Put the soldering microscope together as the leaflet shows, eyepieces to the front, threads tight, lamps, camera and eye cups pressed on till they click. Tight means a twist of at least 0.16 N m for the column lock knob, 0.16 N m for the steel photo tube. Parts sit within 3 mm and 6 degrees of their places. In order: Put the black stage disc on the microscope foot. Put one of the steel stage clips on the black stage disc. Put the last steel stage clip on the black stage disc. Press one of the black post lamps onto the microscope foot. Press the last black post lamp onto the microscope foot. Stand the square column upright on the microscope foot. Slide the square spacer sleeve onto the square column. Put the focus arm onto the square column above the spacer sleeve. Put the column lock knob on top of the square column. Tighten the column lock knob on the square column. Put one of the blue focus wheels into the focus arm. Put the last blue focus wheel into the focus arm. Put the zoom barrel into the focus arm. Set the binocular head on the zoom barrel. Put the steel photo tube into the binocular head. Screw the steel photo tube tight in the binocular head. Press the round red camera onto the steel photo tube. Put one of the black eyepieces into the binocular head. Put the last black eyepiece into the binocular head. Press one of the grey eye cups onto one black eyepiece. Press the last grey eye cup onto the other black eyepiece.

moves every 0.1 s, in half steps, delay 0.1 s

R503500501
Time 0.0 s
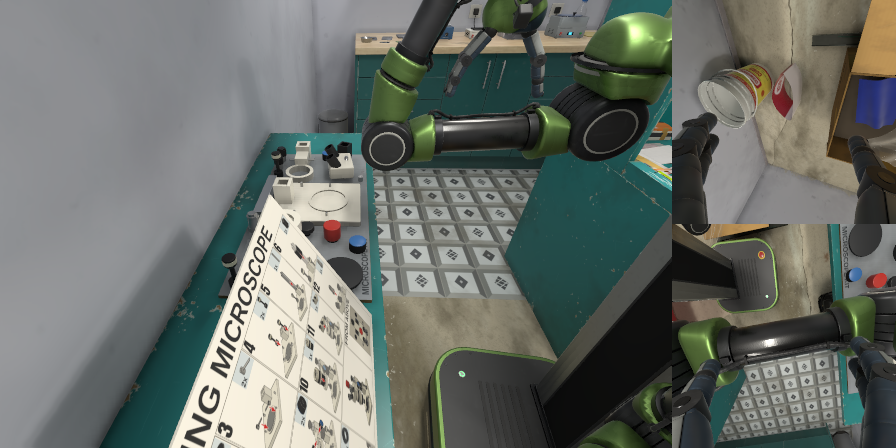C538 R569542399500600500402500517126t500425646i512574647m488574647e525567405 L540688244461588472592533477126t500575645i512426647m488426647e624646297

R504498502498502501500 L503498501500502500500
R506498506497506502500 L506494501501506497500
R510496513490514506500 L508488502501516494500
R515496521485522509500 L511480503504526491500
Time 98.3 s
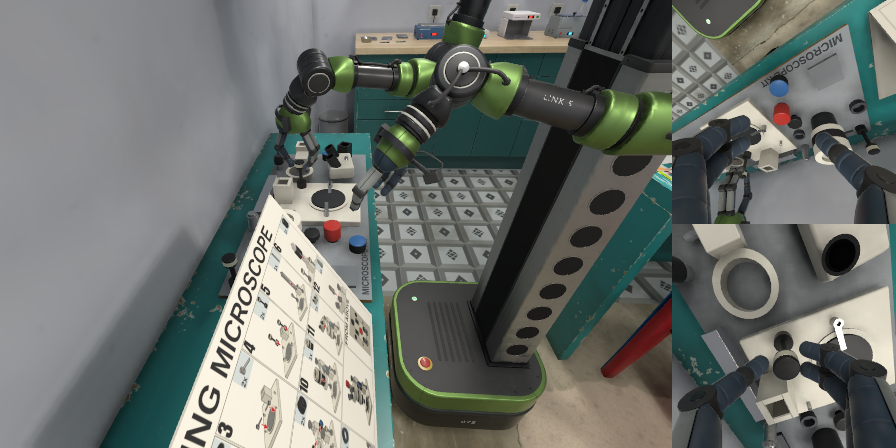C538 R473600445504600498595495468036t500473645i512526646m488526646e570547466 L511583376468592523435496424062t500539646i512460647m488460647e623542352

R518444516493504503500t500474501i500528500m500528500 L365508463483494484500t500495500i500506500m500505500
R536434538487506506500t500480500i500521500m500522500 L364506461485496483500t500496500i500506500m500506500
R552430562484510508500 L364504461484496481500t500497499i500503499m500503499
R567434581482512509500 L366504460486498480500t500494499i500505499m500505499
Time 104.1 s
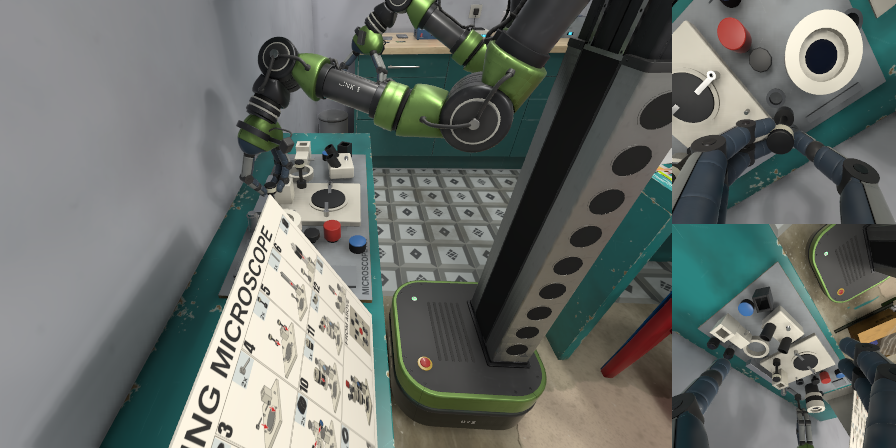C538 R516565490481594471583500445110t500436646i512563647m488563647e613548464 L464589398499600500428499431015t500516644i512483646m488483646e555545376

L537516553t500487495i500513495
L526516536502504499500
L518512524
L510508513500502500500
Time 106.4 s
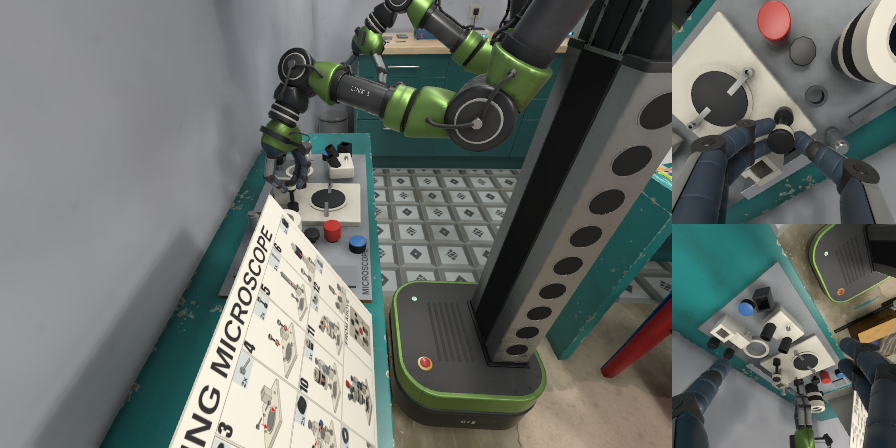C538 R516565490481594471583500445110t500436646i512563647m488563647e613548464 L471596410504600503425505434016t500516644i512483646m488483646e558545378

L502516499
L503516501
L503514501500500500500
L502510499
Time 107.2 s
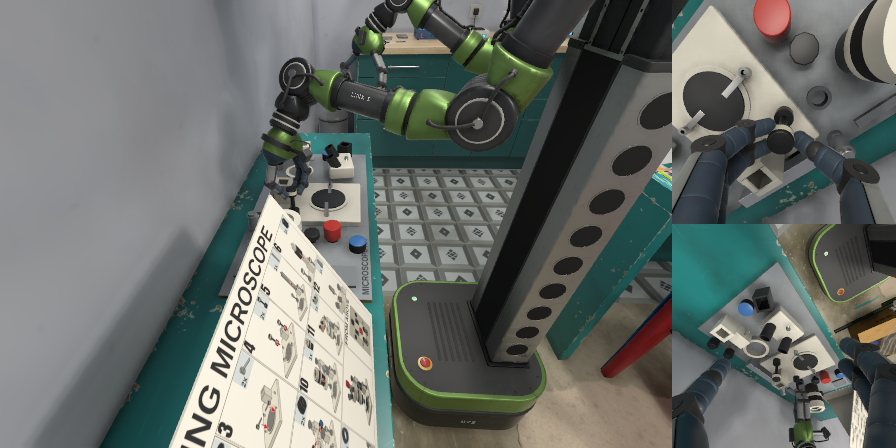C538 R516565490481594471583500445110t500436646i512563647m488563647e613548464 L471600410504600503425505434015t500516644i512483646m488483646e558545378

hold
Lt500481492
R501500497t500504500i500497500m500496500 Lt500486494i500514494m500513495
R492502493502496499500t500511500i500489500m500488500 L502502499t500495499i500505499m500504499
R479508483502494499500t500511500i500489500 L502500499t500501500i500499500m500499500
R455518471503488496500t500511500i500489500m500489500 Lt500502500i500498500m500498500
R430530456506484495500t500511500i500489500m500488500 Lt500503500i500497500m500497500
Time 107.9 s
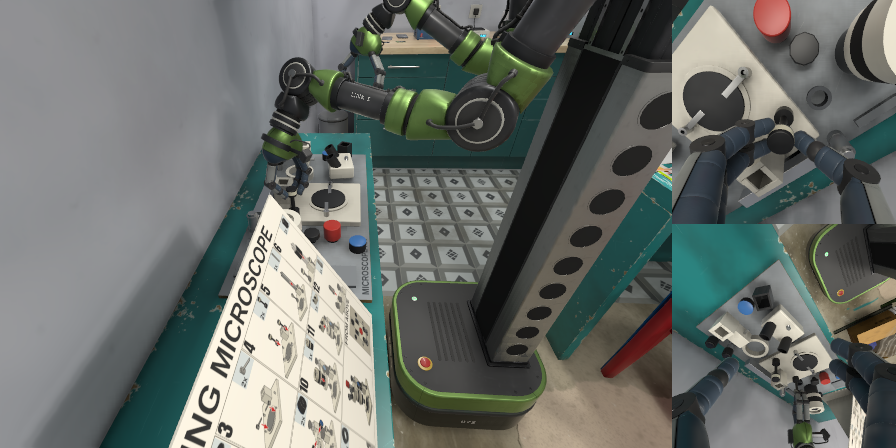C538 R514566489482594471585500447090t500446646i512553647m488552647e612548465 L471600410504600503425505434018t500517645i512482646m488482646e558545378

R411540443507478492500t500511500i500489500m500488500 Lt500504500i500496500m500496500
R397548432509476491500t500511500i500489500m500488500 L502498499t500514500i500487500m500487500
R391552426509476491500t500511500i500488500m500488500 L502490499t500521500i500480500m500480500
R390552424512476492500t500512500i500488500m500488500 L504480498t500526501i500475501m500475501
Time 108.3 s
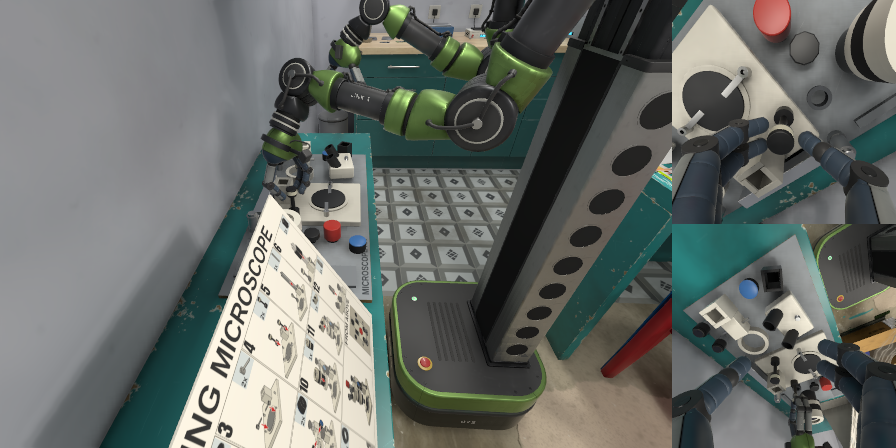C538 R500572480490596474590498457063t500459646i512540647m488539647e603550471 L471600410504600503425505434036t500527645i512474646m488474646e558545378

R390550422512476492500t500512500i500488500m500488500 L511464495504498505500t500527500i500473500m500473500
R389548420512478492500t500511500i500488500m500490500 L522452490507498510500t500525500i500475500m500475500
R389550420512478492500t500507498i500495499m500495499 L552452475513496518500t500517500
R391552419514478491500t500503500i500497500m500497500 L584456462518496524500
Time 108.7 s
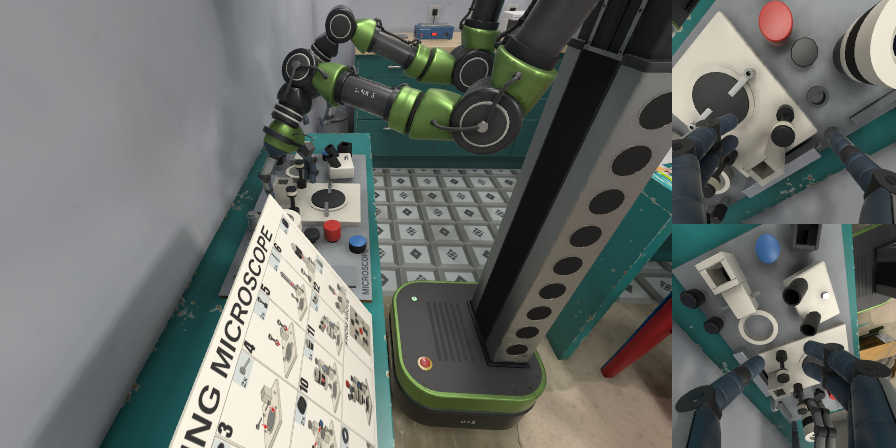C538 R482581468498598479595495468036t500473646i512526647m488526647e585550474 L473595409501600506425504434099t500559645i512442647m488442647e560546377

R394554417514478491500t500505499i500496499m500496499 L608464448519494526500
R399556418514478491500t500513496i500489497m500490497 L623468441519494526500
R406558419514478493500t500503499i500497499m500498499 L630472438520494524500
R414560421514478493500t500496501i500501501m500502501 L634474436520494524500
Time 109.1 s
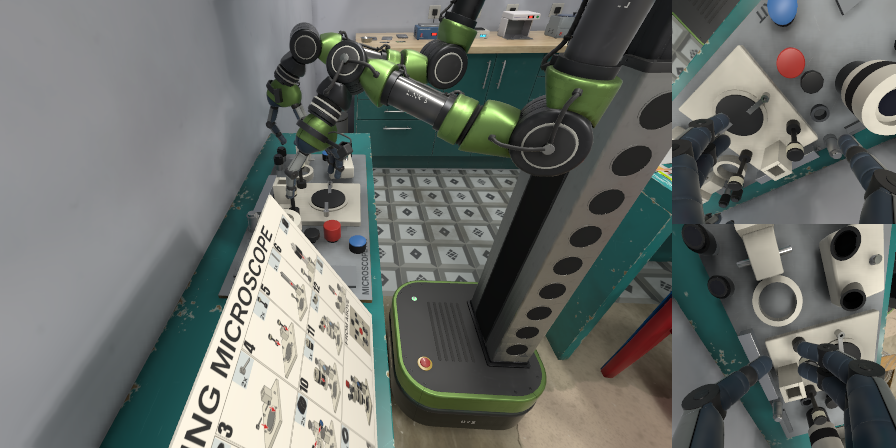C538 R465590456506599487597491480020t500482643i512519645m488519645e566547471 L488589402486598515427500432109t500564646i512437647m488438647e580550366

R428560428514480493500i500504502 L634474438519494522500
R443558436513482494500 L634474438519494522500
R459552451511486495500 L628472439518496518500
R471546463507488497500 L620472441517496516500
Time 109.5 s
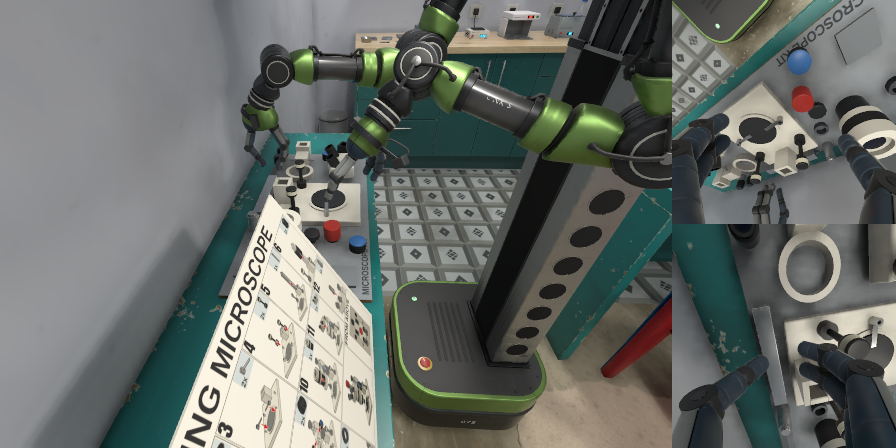C538 R454600445512599495599488490029t500476645i512522647m488522646e551540465 L509586392474593525429499429109t500564646i512437647m488438647e607547351

R482534476505492497500 L607474447515496513500
R489524485504494498500 L594476455512498512500
L577480466511498508500
R498506496 L563484474508498507500
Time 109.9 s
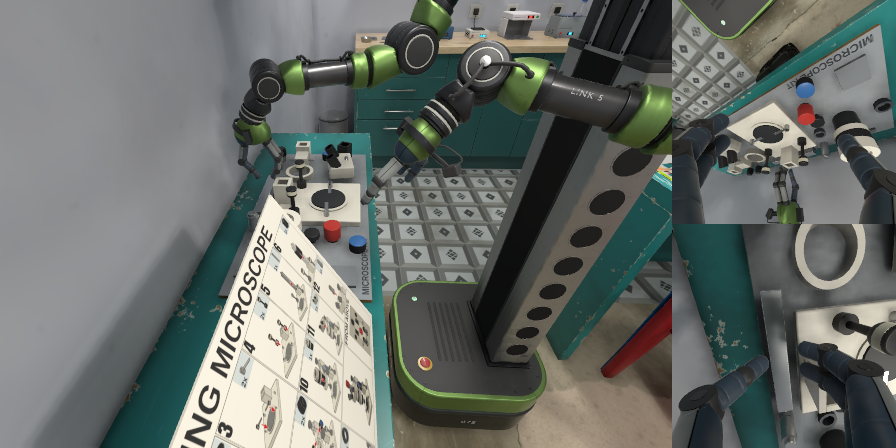C538 R451605440514599499599486494030t500476645i512522647m488523646e544536461 L525581383466589531431499428109t500564646i512437647m488438647e630535339

L545490483
L531494490504500503500
L517496494
L510498498
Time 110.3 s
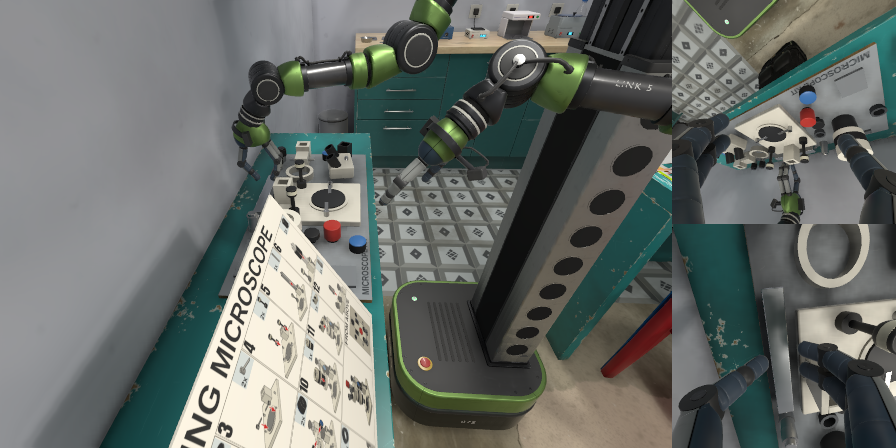C538 R450606440514599499599486494030t500476645i512522647m488523646e543535461 L532580381464587534431500428109t500564646i512437647m488438647e639527333

hold
hold
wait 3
L502500504
hold
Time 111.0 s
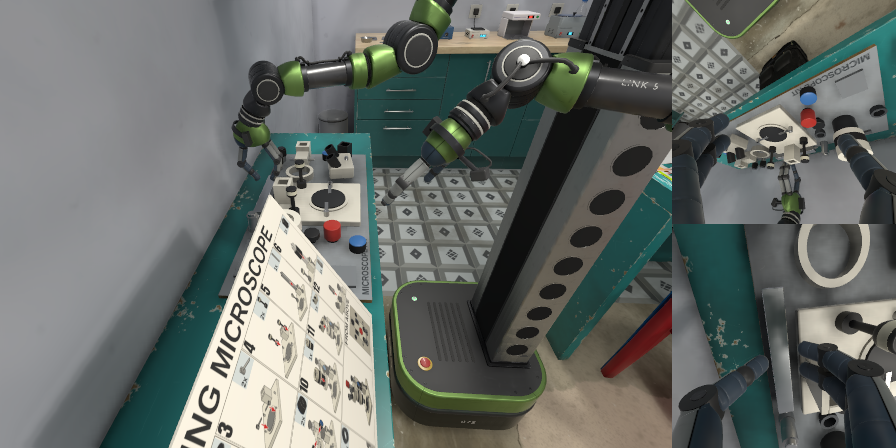C538 R450606440514599499599486494030t500476645i512522647m488523646e543535461 L532580380464587534431500428109t500564646i512437647m488438647e641526333

hold
hold
R501508502
R502518504
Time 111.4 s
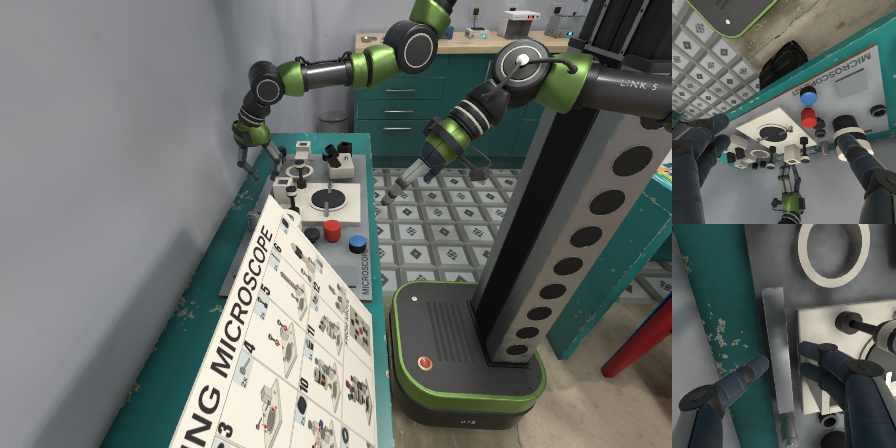C538 R450606440514599499599486494030t500476645i512522647m488523646e543535461 L532580381464587534431500428109t500564646i512437647m488438647e640526333

R502530504
R501538502
R501538502
R500534500
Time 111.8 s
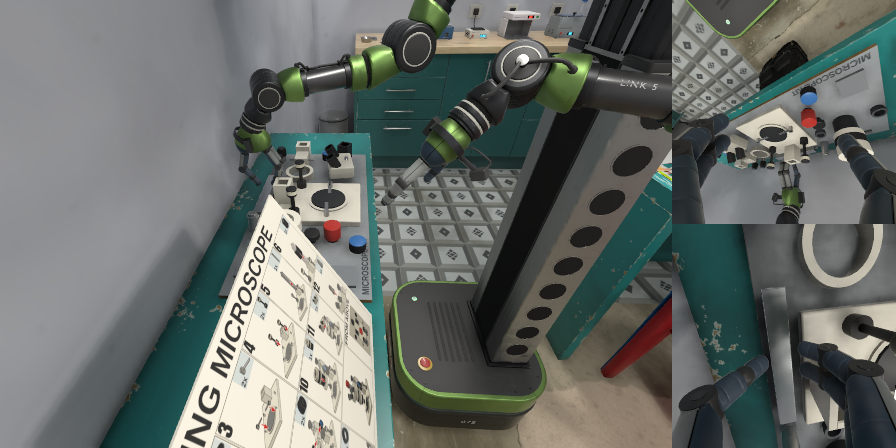C538 R450611440514599499599486494030t500476645i512522647m488523646e542535461 L532580381464587534431500428109t500564646i512437647m488438647e640526333

R501526502
R501518502
hold
hold
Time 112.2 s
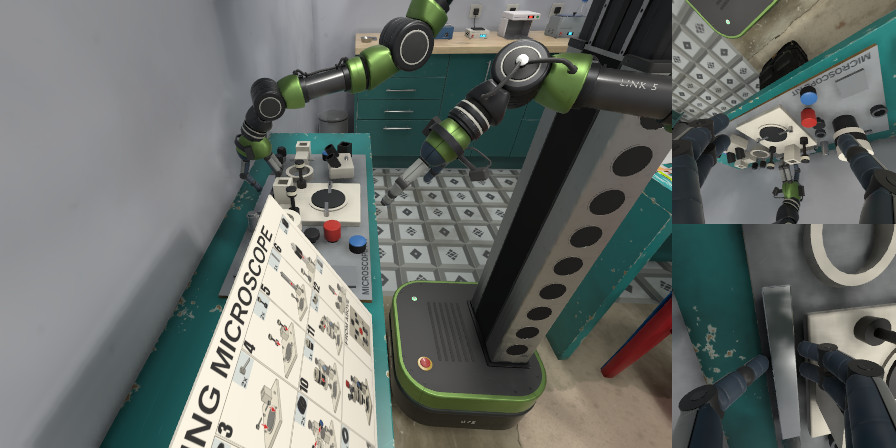C538 R450615440514599499599486494030t500476645i512522647m488523646e540534460 L532580381464587534431500428109t500564646i512437647m488438647e640526333

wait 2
Rt500504500i500496500m500496500
R501500502
Rt500500501i500499500m500499500
Rt500503499i500497499m500498499
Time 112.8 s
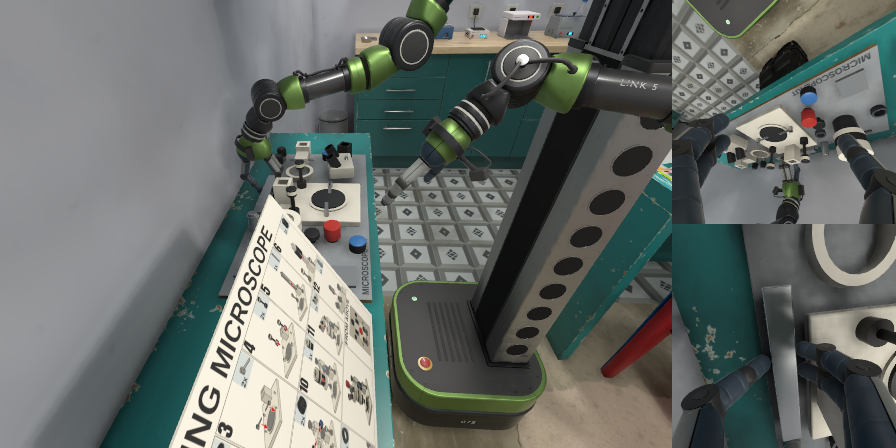C538 R450615440514599499599486494025t500478645i512520647m488520647e540533460 L532580381464587534431500428109t500564646i512437647m488438647e640526333

Rt500506498i500494498m500495498
Rt500510496i500491497m500492497
hold
Rm500492498
R501498502i500492498
R501498506
R498498514
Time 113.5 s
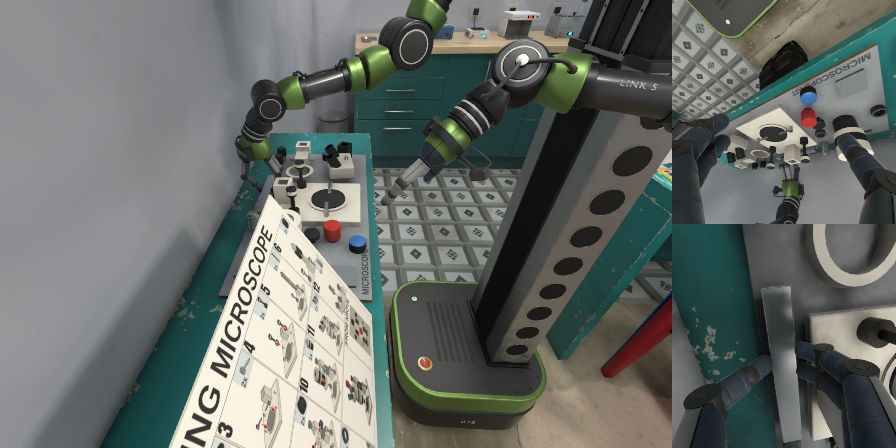C538 R450616441514599499599486494021t500481644i512519646m488519646e540533460 L532580381464587534431500428109t500564646i512437647m488438647e640526333

R495498522
R494498529
R495498536
R494498538
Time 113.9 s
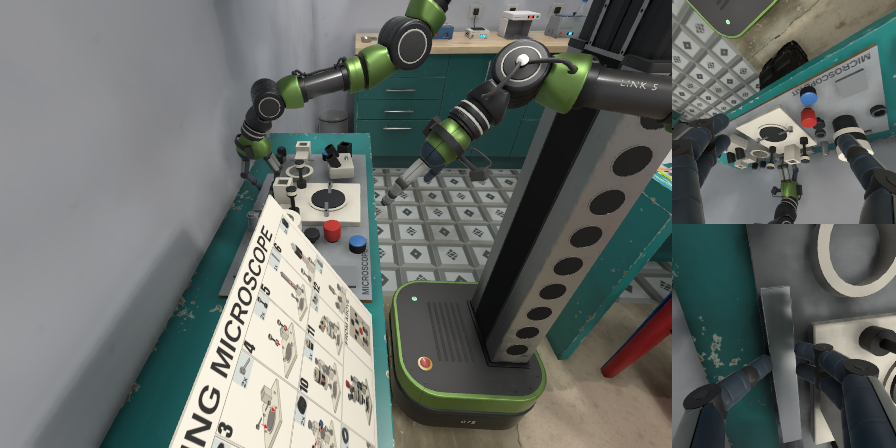C538 R449616444514599499599486494021t500481644i512518646m488518646e540533461 L532580380464587534431500428109t500564646i512437647m488438647e640526333

R495500536
R494498529
R497498521
R498498514
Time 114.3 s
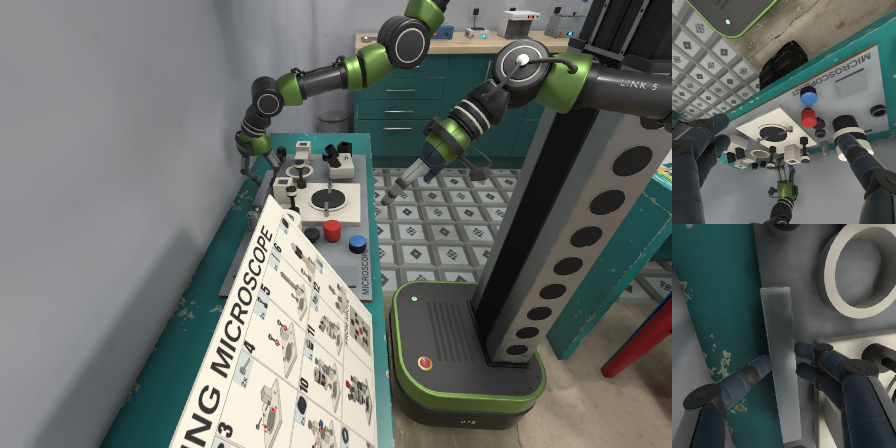C538 R448616449514599499599486494021t500481644i512518646m488518646e539533463 L532580381464587534431500428109t500564646i512437647m488438647e640526333

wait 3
Rt500506498i500494498m500495498
Rt500502500i500498500m500498500
Rt500499500i500501500m500501500
Rt500498500i500502500m500502500
Rt500497500i500503500m500503500
hold
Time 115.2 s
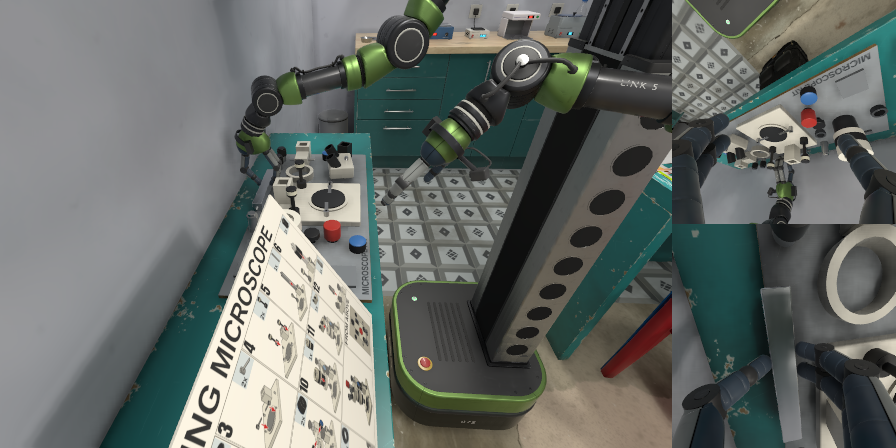C538 R448616450514599499599486494025t500479645i512520647m488520646e539533464 L532580381464587534431500428109t500564646i512437647m488438647e640526333

Ri500503500m500502500
Rt500498500i500503500m500502500
Rt500498501m500502500
R502500495501500502500
R502500486500500504500
R502502472500500509500t500499500
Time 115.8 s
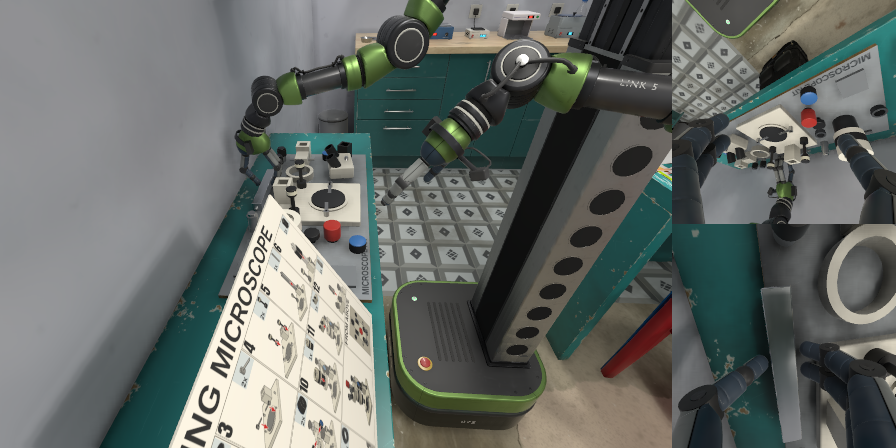C538 R447616450514599499599486494032t500475645i512524647m488524646e539533464 L532580381464587534431500428109t500564646i512437647m488438647e640526333

R502504463501500511500
R503504461501500511500
R504504463501498511500
R504502471
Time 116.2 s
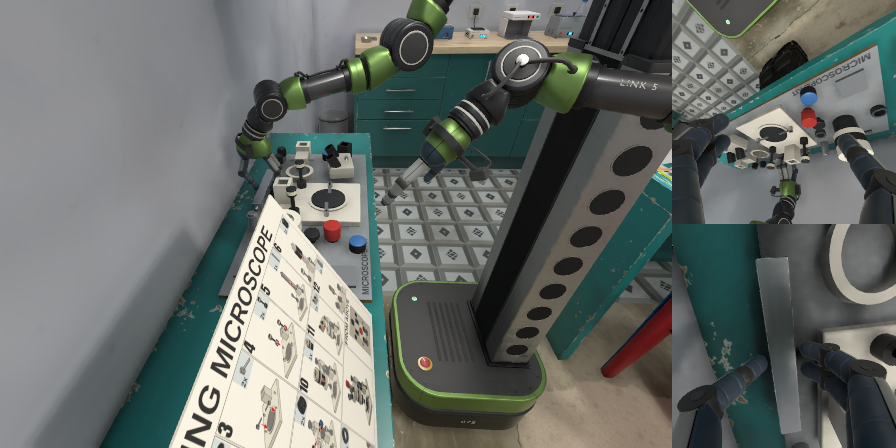C538 R447616444508600500599492494033t500474645i512524647m488524646e541534462 L532580381464587534431500428109t500564646i512437647m488438647e640526333

R502500481501500506500
hold
hold
hold
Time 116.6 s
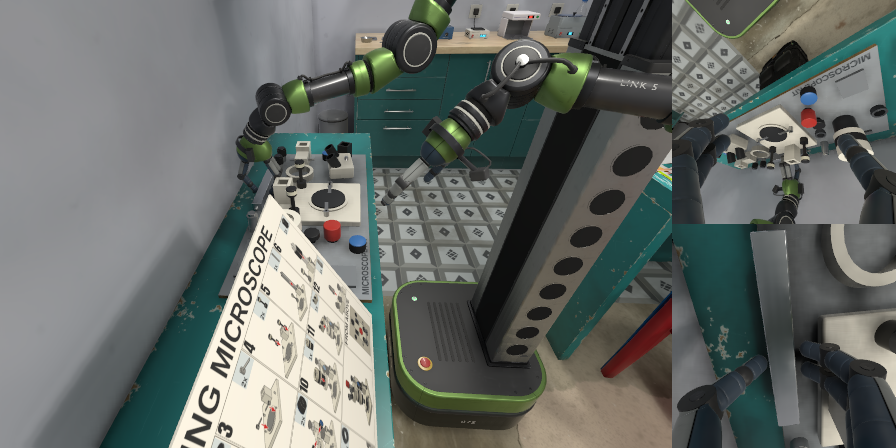C538 R447617441505600500600495494033t500474645i512524647m488524646e542535461 L532580381464587534431500428109t500564646i512437647m488438647e640526333

hold
Rt500504500i500495500m500496500
Rt500512500i500488500m500489500
Rm500489500
Rt500506498i500495498m500496499
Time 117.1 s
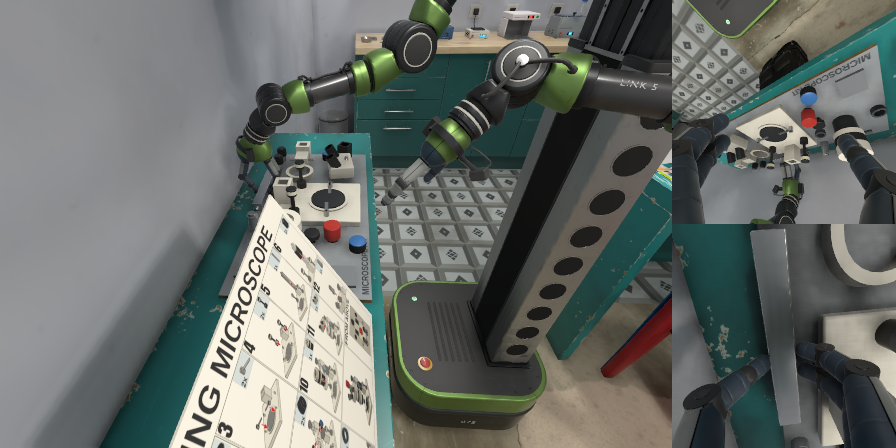C538 R447617441505600500600495494022t500480646i512518647m488519647e542535460 L532580381464587534431500428109t500564646i512437647m488438647e640526333

R503500501t500516492i500488494m500489495
Rt500527484i500479489m500480490
R502496499t500528484i500478490m500479490
R502486499t500528485i500476490m500477490
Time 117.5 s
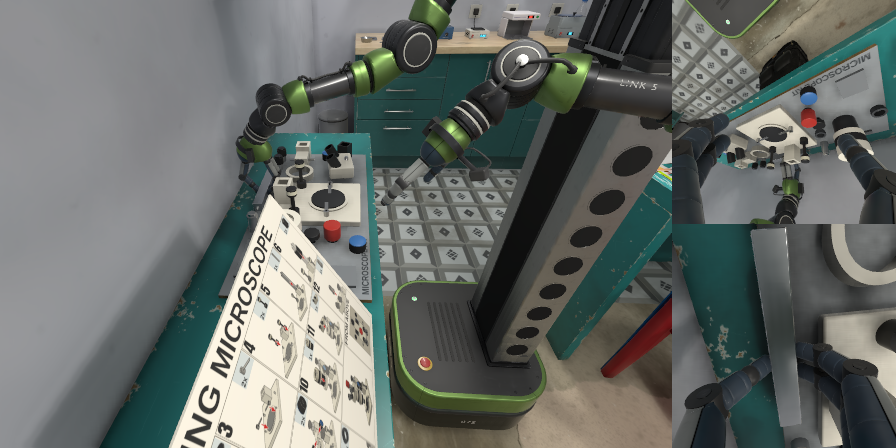C538 R447617441505600500600495494019t500482644i512518646m488518646e542535460 L532580381464587534431500428109t500564646i512437647m488438647e640526333

R500472500t500527487
R500448504499504503500
R499428507498512505500i500475489
R500416509497524508500
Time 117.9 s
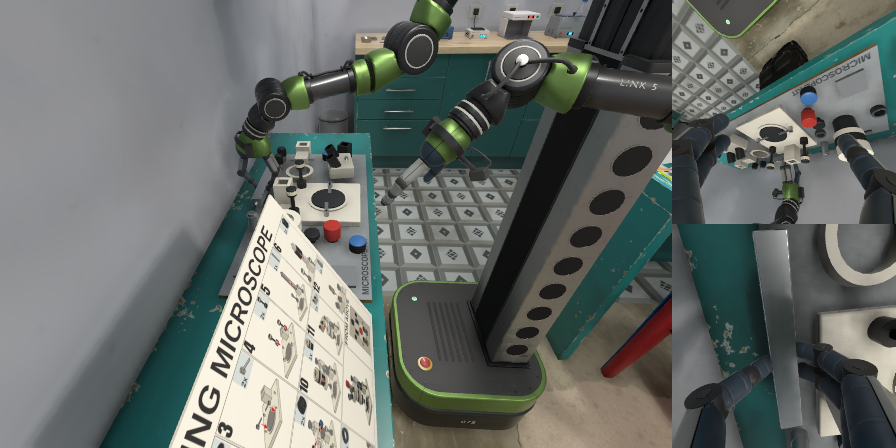C538 R447613441504600500600496493019t500482644i512518646m488518646e543536461 L532580381464587534431500428109t500564646i512437647m488438647e640526333

R502414508498536510500
R508420503499544512500
R513426496500548513500
R518432487499550516500
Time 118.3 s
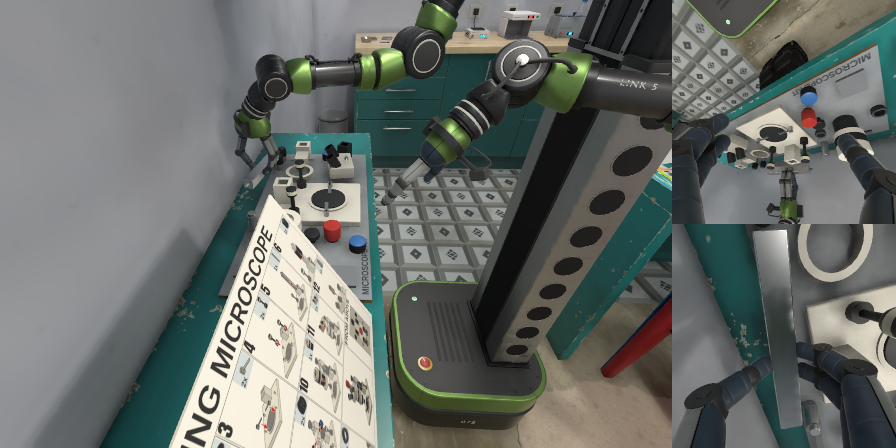C538 R447600442499600498597501475019t500482644i512518646m488518646e548538461 L532580381464587534431500428109t500564646i512437647m488438647e640526333

R521436479497550517500
R523442474495548518500
R526446470492546521500
R527452467491544524500
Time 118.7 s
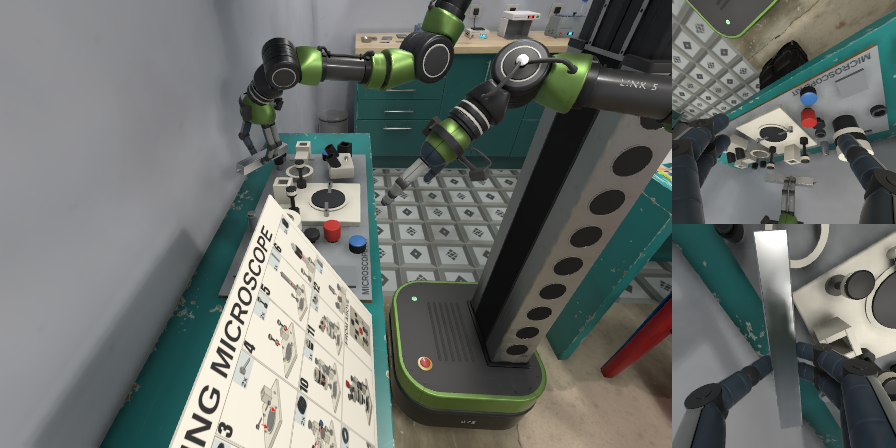C538 R450590439489599498586509450019t500482644i512518646m488518646e553540460 L532580381464587534431500428109t500564646i512437647m488438647e640526333

R528454465490544525500
R528456465489542528500
R527458467487540528500
R526462470486538531500
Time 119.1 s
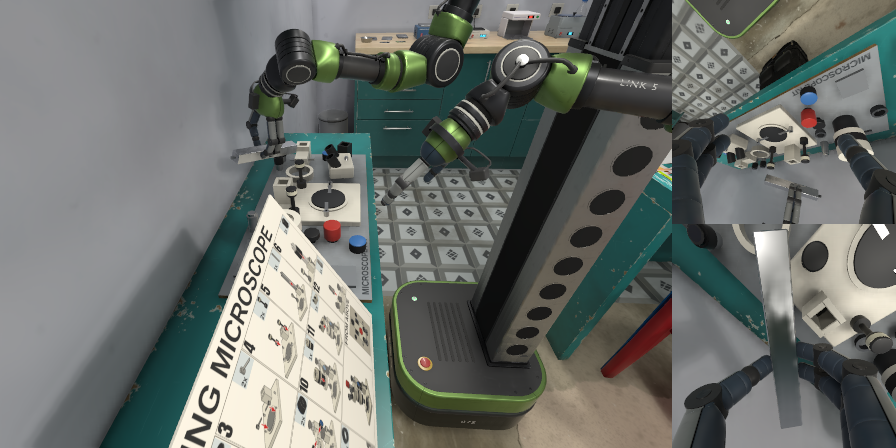C538 R454583433474597497570516430019t500482644i512518646m488518646e558543458 L532580381464587534431500428109t500564646i512437647m488438647e640526333

R525466473485536534500
R525468477484534536500
R524472480484532536500
R524474484483530539500
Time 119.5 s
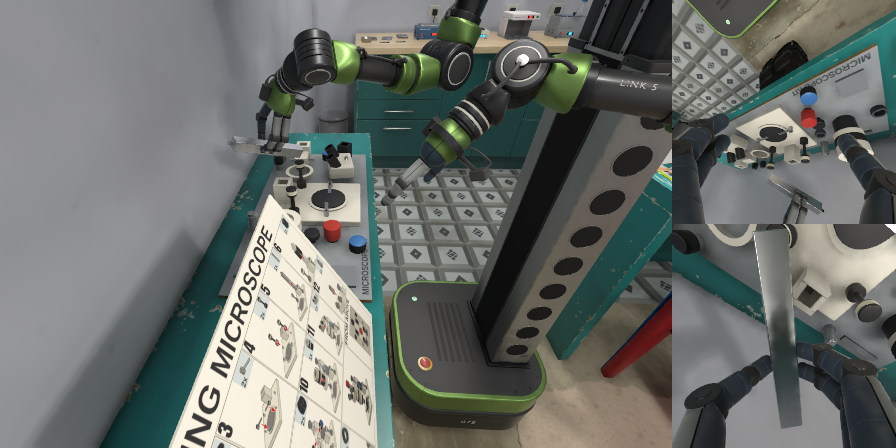C538 R457578428456590496551521417019t500482644i512518646m488518646e564545458 L532580381464587534431500428109t500564646i512437647m488438647e640526333

R524476486483530539500
R525478492484528541500m500476489
R526480494485526543500
R526482499488524544500
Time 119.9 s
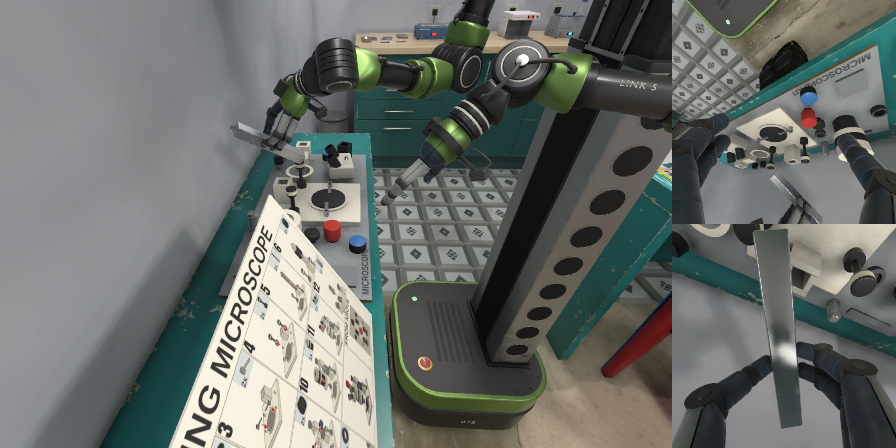C538 R460575426437578497532522408019t500482644i512518646m488518646e571547459 L532580381464587534431500428109t500564646i512437647m488438647e640526333

R523484502488522545500
R521486503487518546500
R520490506487516548500
R520494504487512548500t500526488i500475488
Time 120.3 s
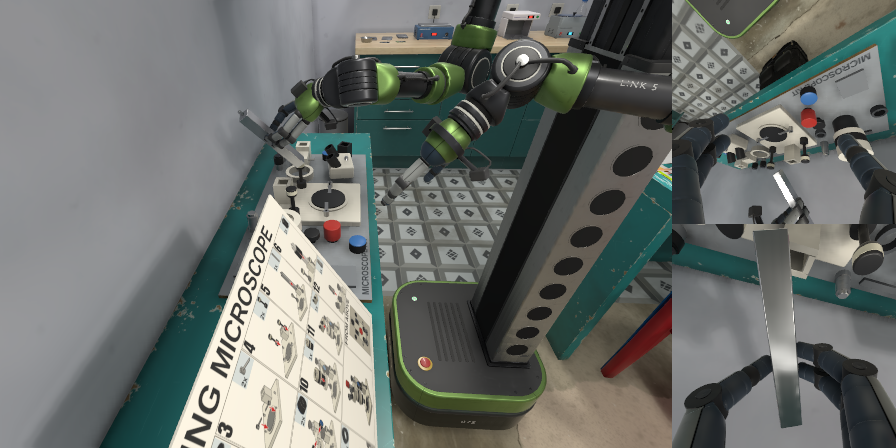C538 R463572426420560501515522404019t500482644i512518646m488518646e577548462 L532580381464587534431500428109t500564646i512437647m488438647e640526333

R520498506487510548500
R519500502486508549500
R517506503484506550500
R513508500483504548500
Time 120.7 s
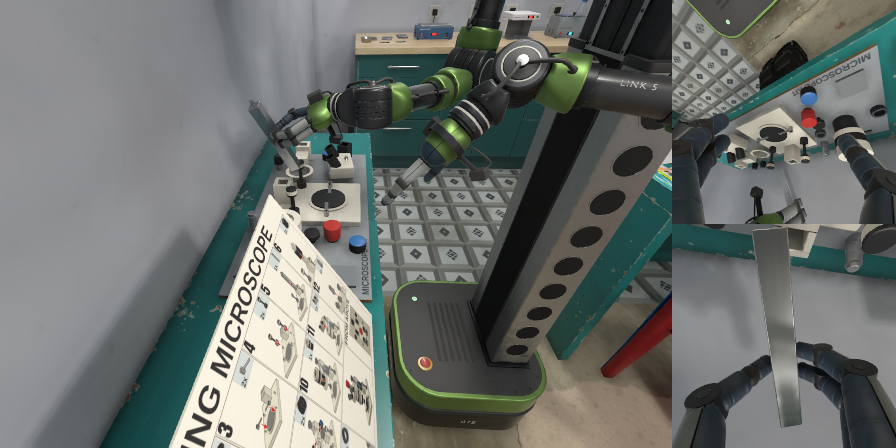C538 R465572427407537502504517402019t500482644i512518646m488518646e582549465 L532580381464587534431500428109t500564646i512437647m488438647e640526333

R512512501482502546500
R510512502481502540500
R509512500483500535500
R507510501484500527500
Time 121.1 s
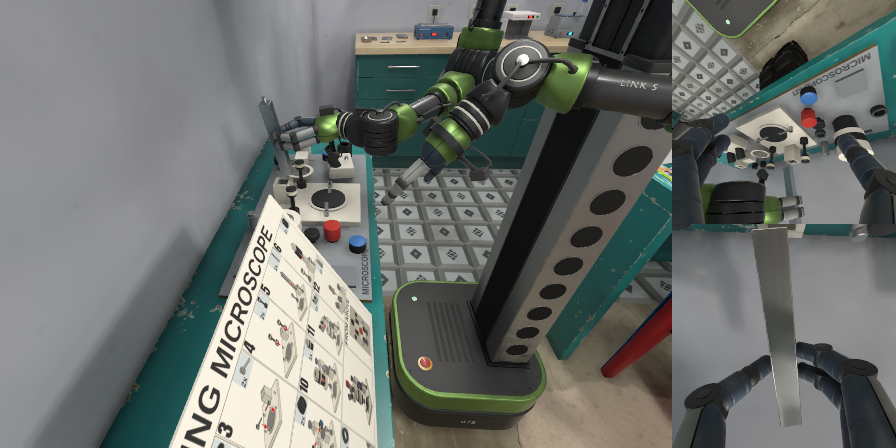C538 R466573427401514502499508400019t500482644i512517646m488518646e584550466 L532580381464587534431500428109t500564646i512437647m488438647e640526333

R505508502486500522500
R504506503489500514500
R504504503494500510500
hold
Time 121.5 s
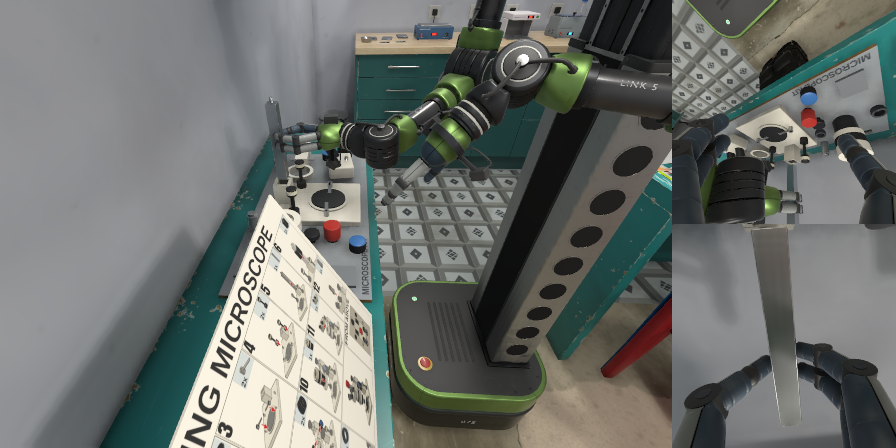C538 R467575427400502501499501400019t500482644i512517646m488518646e584550465 L532580381464587534431500428109t500564646i512437647m488438647e640526333

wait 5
R501496502
hold
hold
hold
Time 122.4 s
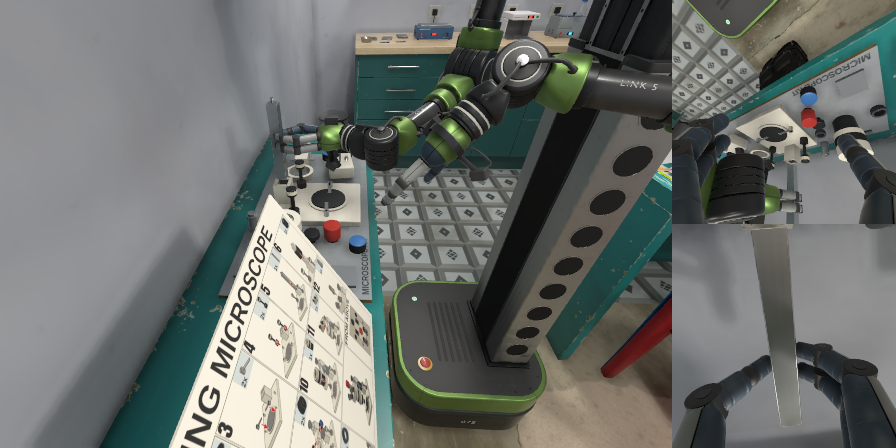C538 R467575427400501501499501400019t500482644i512517646m488518646e583550465 L532580381464587534431500428109t500564646i512437647m488438647e640526333

R501502502498498501500
R501508502497498499500
R500512504496498497500
R500512504496498497500
R502514504
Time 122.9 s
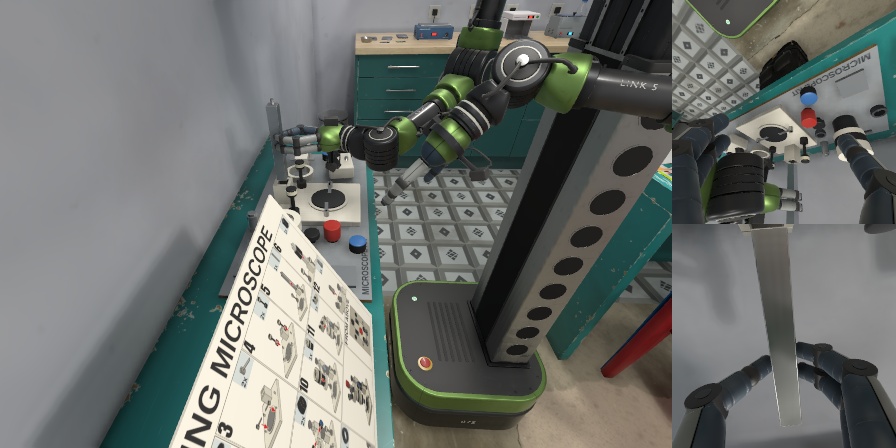C538 R467576427400501500500499400019t500482644i512517646m488518646e584550465 L532580381464587534431500428109t500564646i512437647m488438647e640526333

R502514504499498498500
R502514504
R501512502
R501510502t500525488m500475488
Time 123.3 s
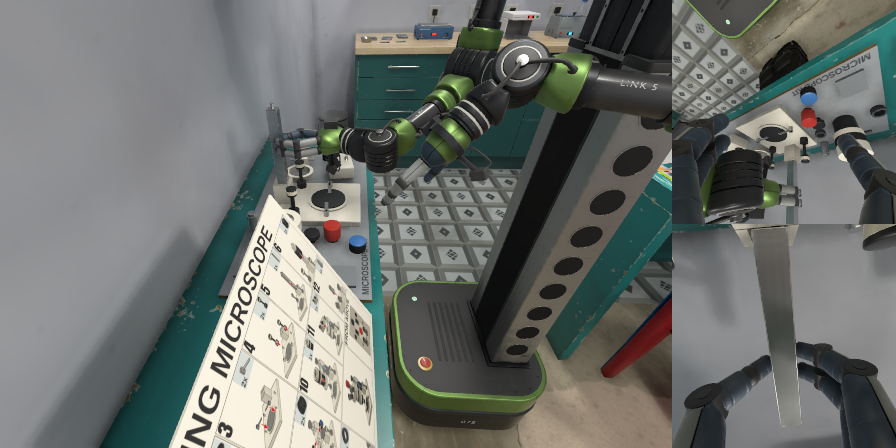C538 R467578428400502499501499400019t500482644i512517646m488518646e584550465 L532580381464587534431500428109t500564646i512437647m488438647e640526333

R501508502
hold
hold
hold
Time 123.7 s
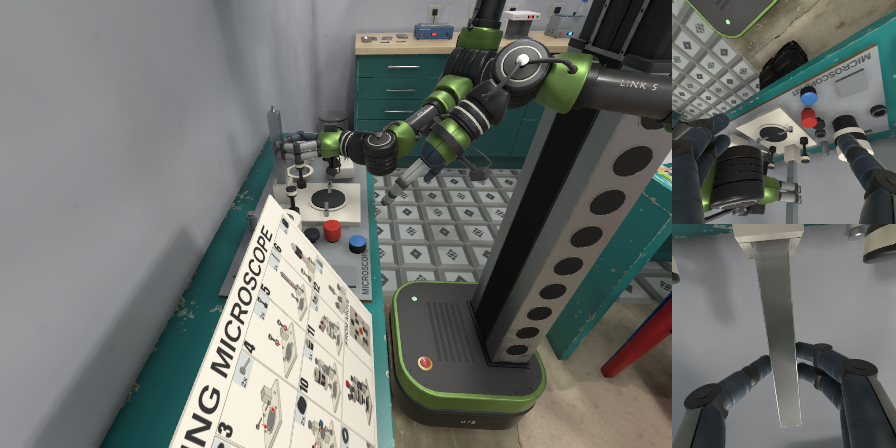C538 R467580428400502499501499400019t500482644i512517646m488517646e583550465 L532580381464587534431500428109t500564646i512437647m488438647e640526333

hold
R503510501
R504524500
R504540500499500498500
R504548498
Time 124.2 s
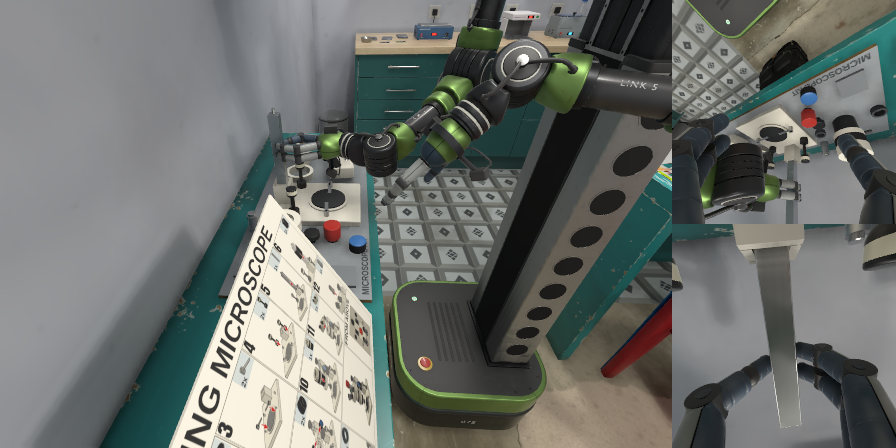C538 R467582428400503499501499400019t500482644i512517646m488517646e583550465 L532580381464587534431500428109t500564646i512437647m488438647e640526333

R504548500
R504544500499500498500
R505534502
R504524500
